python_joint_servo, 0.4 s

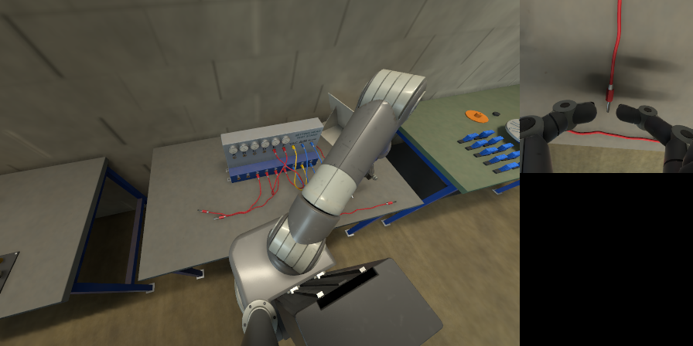R joints 60 45 -11 103 0 36 9, 241 -517 886, -5 -4 -100, -7 -100 4, 23, tips 0 -24 158, 30 124 157, 0 22 160, -30 125 157. Torso joints 841. Base. Head -24 56. Camera 4 128 1698, 51 -22 -83, -40 -91 0
arm.servo_j([1.048, 0.791, -0.198, 1.802, 0.000, 0.635, 0.150])
arm.gripper.move(0.023)
arm.move_thumb(0.000, -0.024, 0.158)
arm.move_index(0.030, 0.124, 0.157)
arm.move_middle(0.000, 0.022, 0.160)
arm.move_ring(-0.030, 0.125, 0.157)
torso.move(0.841)
base.move(0.000, 0.000, 0.000)
head.move(-0.416, 0.986)

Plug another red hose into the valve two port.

arm.servo_j([1.086, 0.821, -0.182, 1.790, 0.066, 0.587, 0.181])
arm.move_index(0.030, 0.125, 0.157)
